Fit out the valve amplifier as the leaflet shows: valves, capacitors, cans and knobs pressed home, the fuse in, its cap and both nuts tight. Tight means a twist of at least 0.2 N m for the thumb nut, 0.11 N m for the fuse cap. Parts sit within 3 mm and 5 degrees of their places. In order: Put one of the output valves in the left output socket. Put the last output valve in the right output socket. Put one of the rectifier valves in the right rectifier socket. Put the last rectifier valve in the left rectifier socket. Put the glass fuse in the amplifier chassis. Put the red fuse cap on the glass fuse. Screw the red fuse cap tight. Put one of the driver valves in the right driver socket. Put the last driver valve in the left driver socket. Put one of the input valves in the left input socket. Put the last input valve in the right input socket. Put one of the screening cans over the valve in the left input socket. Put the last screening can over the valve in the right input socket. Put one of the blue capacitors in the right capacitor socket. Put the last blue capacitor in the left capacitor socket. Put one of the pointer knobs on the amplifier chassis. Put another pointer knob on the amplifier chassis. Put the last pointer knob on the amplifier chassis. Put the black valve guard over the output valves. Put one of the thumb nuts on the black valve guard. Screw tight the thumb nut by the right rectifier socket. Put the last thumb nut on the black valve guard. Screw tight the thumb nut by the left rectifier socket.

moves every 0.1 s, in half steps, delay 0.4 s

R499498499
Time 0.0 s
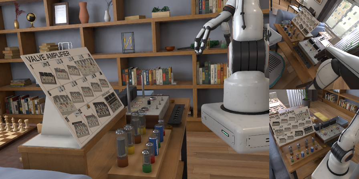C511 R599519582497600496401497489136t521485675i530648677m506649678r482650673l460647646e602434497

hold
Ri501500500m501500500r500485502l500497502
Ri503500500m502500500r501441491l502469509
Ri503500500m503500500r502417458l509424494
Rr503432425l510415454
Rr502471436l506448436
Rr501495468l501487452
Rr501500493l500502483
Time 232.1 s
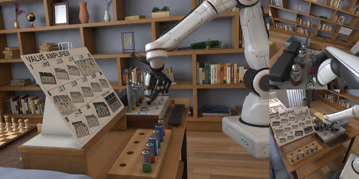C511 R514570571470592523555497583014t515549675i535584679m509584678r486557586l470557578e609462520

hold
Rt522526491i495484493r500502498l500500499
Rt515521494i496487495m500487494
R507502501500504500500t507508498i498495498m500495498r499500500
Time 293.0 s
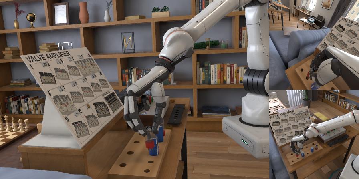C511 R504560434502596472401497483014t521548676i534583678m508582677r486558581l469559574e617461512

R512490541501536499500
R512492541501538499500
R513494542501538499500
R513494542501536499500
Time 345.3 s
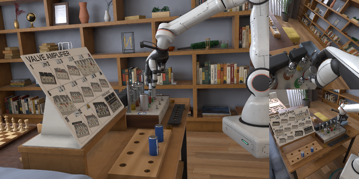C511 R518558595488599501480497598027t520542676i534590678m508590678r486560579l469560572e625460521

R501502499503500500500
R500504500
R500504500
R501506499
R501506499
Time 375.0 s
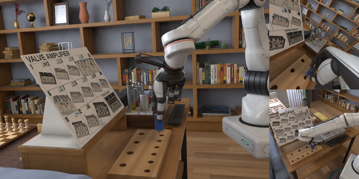C511 R516563479483598504506497600020t521546676i534588679m508586678r486559580l469559573e607464502

R494492543501536499500
R494492546500536500500
R494494546500534500500
R495494544501534499500
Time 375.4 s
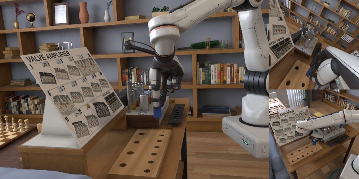C511 R516555487484598508533497594020t521546676i534588678m509586678r485561579l469559572e603465503

R494494543501536499500
R494494543501536501500
R494494546501536501500
R494492546500534500500
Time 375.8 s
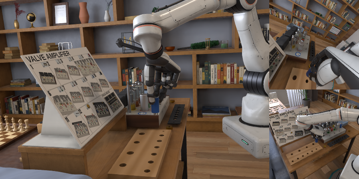C511 R515553496487599512557498582020t521546676i534588678m509586678r485561579l469559572e598467504

R492492544500534500500
R495494544500534500500
R495494544500536500500
R495494544500536500500
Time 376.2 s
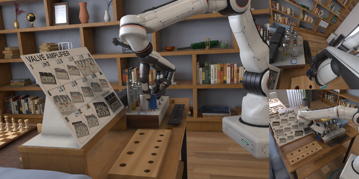C511 R514552506491598515578497563020t521546676i534588678m509586678r485561579l469559572e592469506

R494496546500534500500
R488500549500534500500
R480506552500534500500
R471518552500530500500
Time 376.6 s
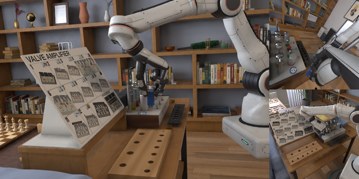C511 R513551516496598517592497539020t521546676i534588678m509586677r485561579l469559572e587471510

R463530550500524500500
R469534537501516501500
R485534519501506501500
R499522504
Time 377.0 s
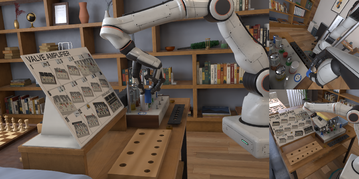C511 R512551524500599517599497517020t521546676i534588678m509586677r485561579l469559572e580474515

R501510499
hold
hold
hold
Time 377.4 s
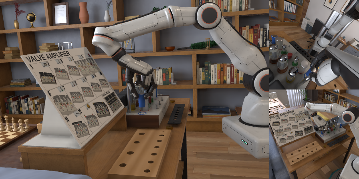C511 R505559534504598517600496500020t521546676i534588678m509586677r485561579l469559572e572480519

hold
hold
R503498500
hold
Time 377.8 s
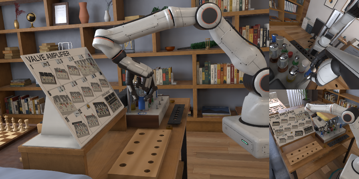C511 R505560533503598517600497500020t521546676i534588678m509586677r485561579l469559572e572480518

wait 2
R500502497503502500500
R500504494504504498500
R500506494
R503508497
R503508500
R501506501
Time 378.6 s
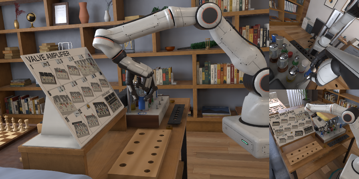C511 R505560533503598518600497500020t521546676i534588678m509586677r485561579l469559572e572480518

R501504501
R501504501
R501504501
R501506501
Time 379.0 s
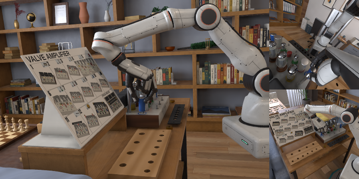C511 R505562532504598519600496499020t521546676i534588678m509586677r485561579l469559572e571481518

R503508500
R503510500
hold
hold
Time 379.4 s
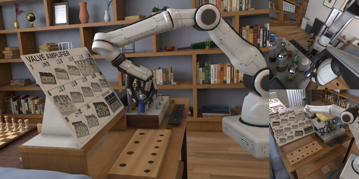C511 R505563532504598519600496499020t521546676i534588678m509586677r485561579l469559572e571481518

R501508501
R501512501
R501514501
R503516503
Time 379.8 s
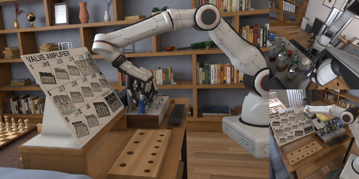C511 R505564532504598519600496499020t521546676i534588678m509586677r485561579l469559572e571481518

R503516503
R501516501
R501520501
R503522500
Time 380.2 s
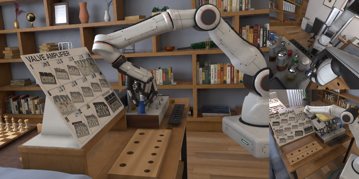C511 R505565532504598519600496499020t521546676i534588678m509586677r485561579l469559572e570482518

hold
hold
hold
R503516503
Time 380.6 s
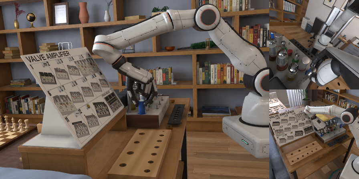C511 R505566532504598519600496499020t521546676i534587678m509586677r485561579l469559572e570482518

R503510503
R504504501
R504500501
R503496500
R503494500
hold
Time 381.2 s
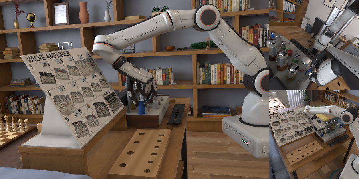C511 R505565532504598519600496499020t521546676i534587678m509586677r485561579l469559572e570482518

R503494500
hold
hold
Rt502516496i499492498m500493498
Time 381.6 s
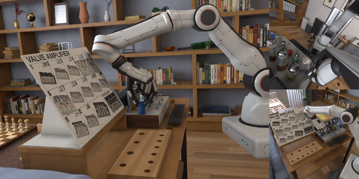C511 R505565532504598519600496499020t521546676i534587678m509586677r485561579l469559572e570482518

R503496500t501500500i500499500m500499500
Rt500499500i500501500m500501500
Rt500499500i499501500m500502500
R501498501t500499499i499502499m500502499
Rt500498499i500502499m500503499
Rt500494500i500506500m500507500r500498505l501498504
Rt500495500i500505500
Ri500503500r501496506l501497508
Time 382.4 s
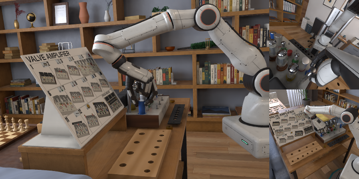C511 R505565532504598519600496499024t521543677i534590679m509588678r485561579l469559572e571482518

Rr500499507l500499505
R503492500r500499506l500500505e500492500
R503480500r500501505l501500502e500480500
R501468501r500500503l501500502e500468500
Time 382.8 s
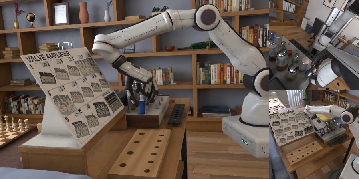C511 R505565532504598519600496499035t521538676i534595678m509594678r485559583l469557575e570482518

R501456501r500500503l501500502e500460500
R501448501l500500502e500456500
R501446501l500499502e501456499
R501450501e500458500
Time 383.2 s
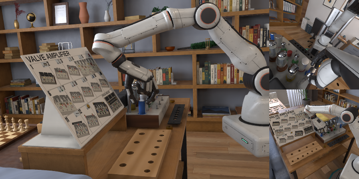C511 R505563532504598519600496499037t521537676i534595678m509595678r486557591l469556582e571480518

R501456501e500460500
R501458501e500460500
R503458500e500460500
R503460500e500460500
